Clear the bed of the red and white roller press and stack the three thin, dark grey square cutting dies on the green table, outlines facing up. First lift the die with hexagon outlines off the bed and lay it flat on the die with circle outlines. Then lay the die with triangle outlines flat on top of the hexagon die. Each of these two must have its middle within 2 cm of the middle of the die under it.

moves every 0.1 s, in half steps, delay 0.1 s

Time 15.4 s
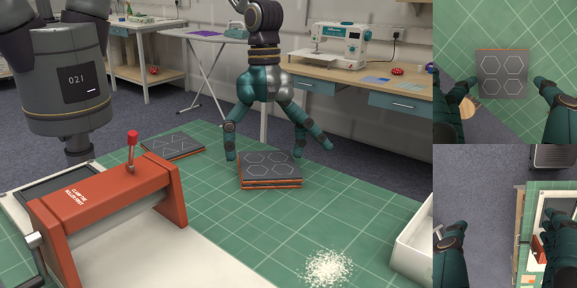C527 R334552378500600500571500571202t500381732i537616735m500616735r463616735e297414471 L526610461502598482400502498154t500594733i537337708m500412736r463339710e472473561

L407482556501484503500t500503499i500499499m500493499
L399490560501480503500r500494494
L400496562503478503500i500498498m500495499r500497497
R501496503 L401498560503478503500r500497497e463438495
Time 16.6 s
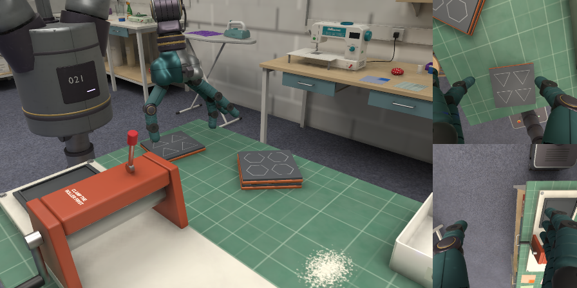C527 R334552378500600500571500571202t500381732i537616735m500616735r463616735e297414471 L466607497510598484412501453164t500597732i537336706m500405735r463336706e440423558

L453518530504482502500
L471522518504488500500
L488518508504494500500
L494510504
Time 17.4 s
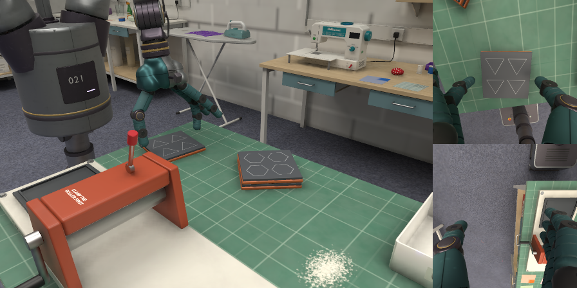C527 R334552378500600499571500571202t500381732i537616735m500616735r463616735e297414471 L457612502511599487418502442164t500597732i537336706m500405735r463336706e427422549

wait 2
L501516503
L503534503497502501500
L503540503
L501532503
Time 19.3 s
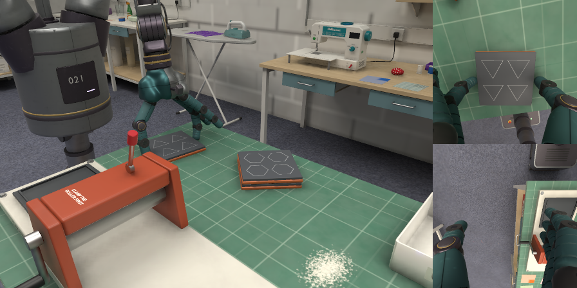C527 R334552378500600499571500571202t500381732i537616735m500616735r463616735e297414471 L458621502511598486418501443156t500596732i537336706m500412734r463336706e430429545

L499500502t500483501i500508507m500524501r500508506
L499502502t500472501i500510508m500540499r500510508
Lt500469501i500510508m500545497r500510508
L500506504t500467500i500510508m500548496r500510508
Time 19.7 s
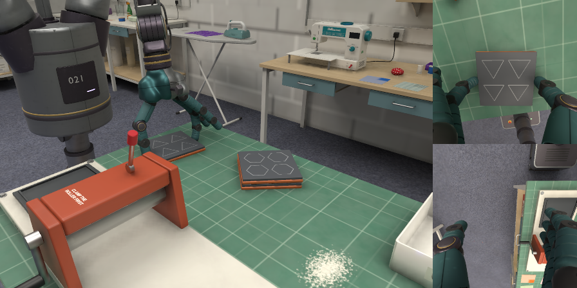C527 R334552378500600499571500571202t500381732i537616735m500616735r463616735e297414471 L457621502511598486418501443150t500594732i537342712m500415735r463343712e430430544

L500508504i500510507r500510507
Li500511507r500511507
L500510504i500511507r500511507
Li500511506r500511506
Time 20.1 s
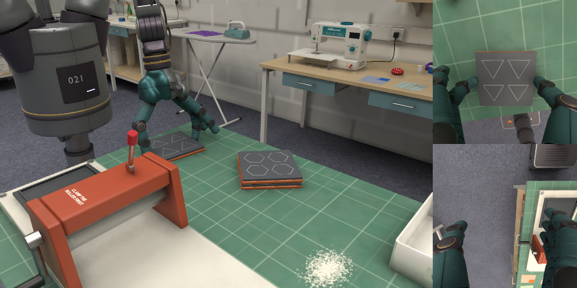C527 R334552378500600499571500571202t500381732i537616735m500616735r463616735e297414471 L457621502511598486418501443149t500593732i537355721m500415734r463355721e430430544

L500512504i500511506r500511506
Li500511506r500511506
Li500510505r500510505
L502508505
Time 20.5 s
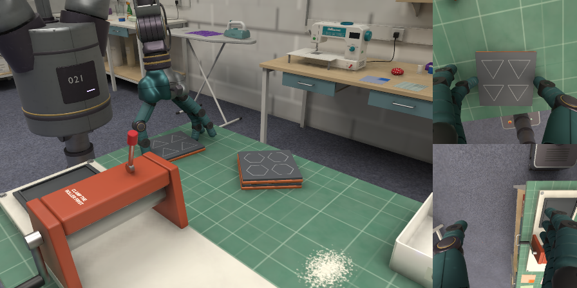C527 R334552378500600499571500571202t500381732i537616735m500616735r463616735e297414471 L457621502511598486418501443149t500593732i537369729m500415734r463369729e430430544

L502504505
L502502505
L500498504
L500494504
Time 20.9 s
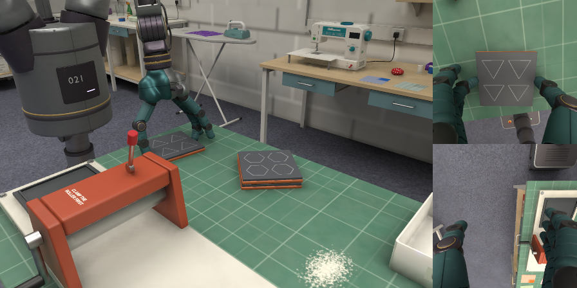C527 R334552377500600499571500571202t500381732i537616735m500616735r463616735e297414471 L458621502510598486418501443149t500594731i537375732m500416734r463375732e430430545

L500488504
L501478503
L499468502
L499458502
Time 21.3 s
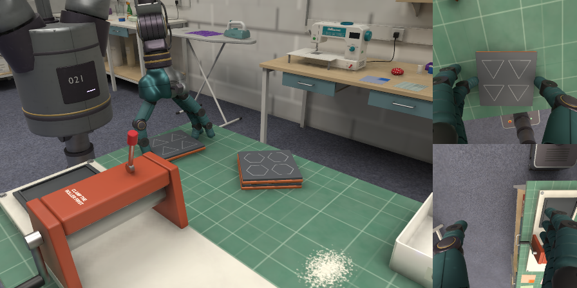C527 R334552377500600499571500571202t500381732i537616735m500616735r463616735e297414471 L458620502511598486418501443149t500594731i537375732m500416734r463375732e430428546

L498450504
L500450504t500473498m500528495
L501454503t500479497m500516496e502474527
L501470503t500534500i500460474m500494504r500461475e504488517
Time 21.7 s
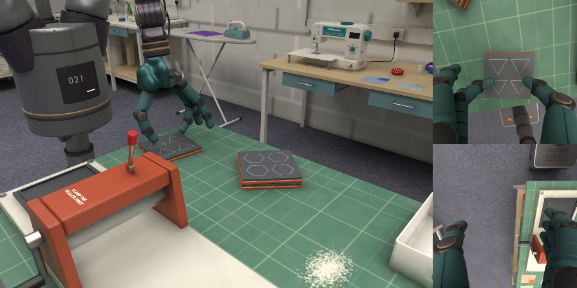C527 R334552378500600500571500571202t500381732i537616735m500616735r463616735e297414471 L457611502511598486418501443069t500561732i537375732m500464730r463375732e428421551

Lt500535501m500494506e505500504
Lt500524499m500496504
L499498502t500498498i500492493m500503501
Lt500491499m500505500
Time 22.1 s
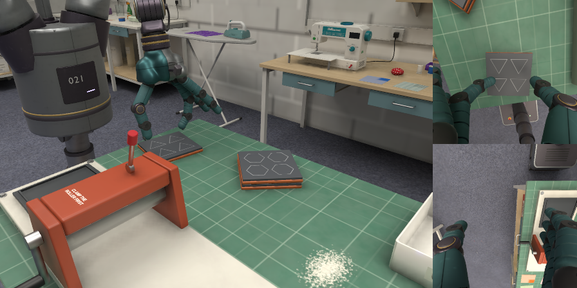C527 R334552378500600499571500571202t500381732i537616735m500616735r463616735e297414471 L458607502511598486418501443094t500585733i537338708m500463734r463338709e428418553

Lt500491499m500504500r500499499
L497500503t500484500m500473500
L492508499t500492500m500466500
L489516495500502500500t500502500m500466500
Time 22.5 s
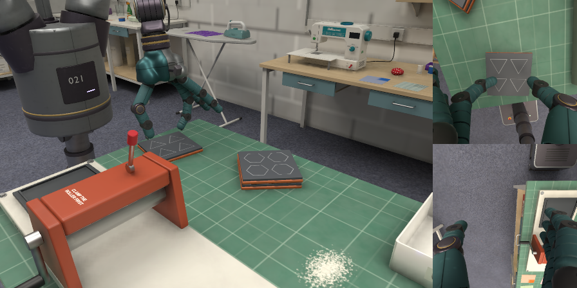C527 R334552378500600499571500571202t500381732i537616735m500616735r463616735e297414471 L457607502511598486418501443084t500573732i537336707m500461735r463336707e428419553

L491520496t500512500m500477499
L494516498t500516500m500481500
L497508501t500518500m500482500
L499500502t500519500m500482500
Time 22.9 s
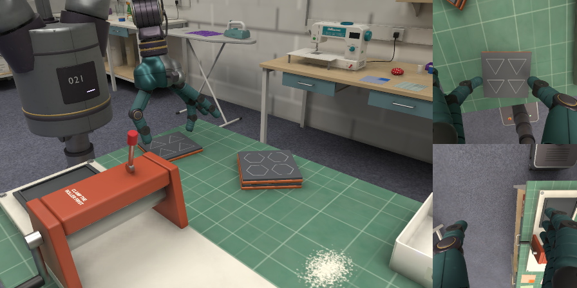C527 R334552377500600499571500571202t500381732i537616735m500616735r463616735e297414471 L455612501510599487417501444128t500579732i537336707m500423735r463336707e427422549

L500498504t500515500
hold
Lt500504500
Lt500500499
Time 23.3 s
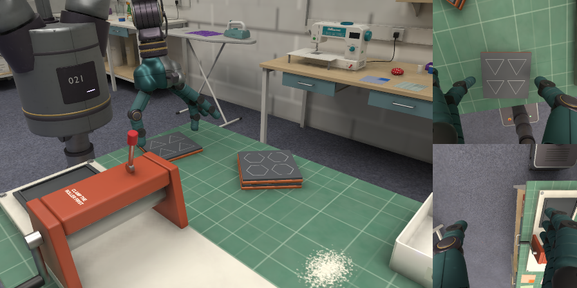C527 R334552378500600499571500571202t500381732i537616735m500616735r463616735e297414471 L455612501511598486417501444163t500597732i537336707m500406735r463336707e427422549

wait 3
Lt500500501
hold
hold
L499516502
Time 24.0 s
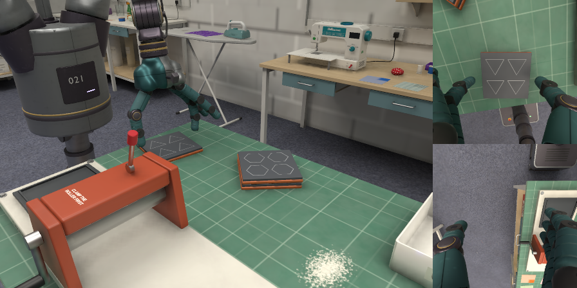C527 R334552378500600499571500571202t500381732i537616735m500616735r463616735e297414471 L455612501511598486417501444164t500597732i537336707m500405735r463336707e427422549

L498536504
L500544504
L501534503
L498520504
